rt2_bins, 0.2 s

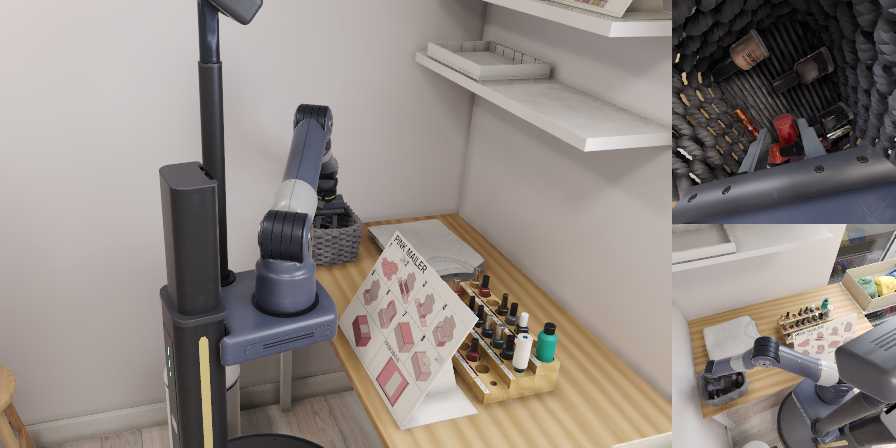R 406 482 56, 7 3 -100, -94 33 -5, 41. Base. Camera -482 -1271 1034, 42 80 -44, 89 -45 4

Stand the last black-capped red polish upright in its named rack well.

0 128 128 124 128 128 128 160 128 128 128
